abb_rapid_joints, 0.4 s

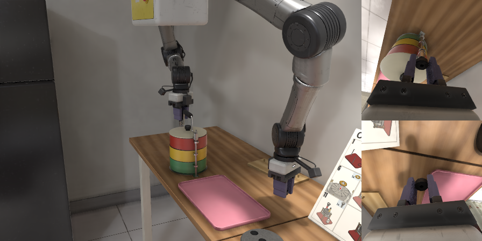R joints 32 63 -107 94 33 -33 -42, 204 -420 86, 0 -1 -100, -93 -36 1, 26. L joints 27 35 -111 126 15 -86 37, 94 111 197, -1 0 -100, 93 36 0, 26. Torso joints 622. Base. Camera -415 -1140 562, 36 89 -27, 93 -38 -1
T_ROB_R: MoveAbsJ [31.8,63.1,-106.7,94.4,32.8,-32.6,-41.6], vmax, fine, tool0;
T_ROB_R: g_MoveTo 25.6;
T_ROB_L: MoveAbsJ [27.0,34.5,-110.6,126.2,14.7,-85.6,37.3], vmax, fine, tool0;
T_ROB_L: g_MoveTo 25.7;
Set_torso [621.7];
Set_base [0.0,0.0,0.0];

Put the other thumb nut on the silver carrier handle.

T_ROB_R: MoveAbsJ [31.3,62.3,-107.1,106.4,23.7,-43.7,-42.5], vmax, fine, tool0;
T_ROB_R: g_MoveTo 0.0;
T_ROB_L: MoveAbsJ [27.1,34.6,-110.6,126.2,14.7,-85.7,37.3], vmax, fine, tool0;
T_ROB_L: g_MoveTo 0.0;
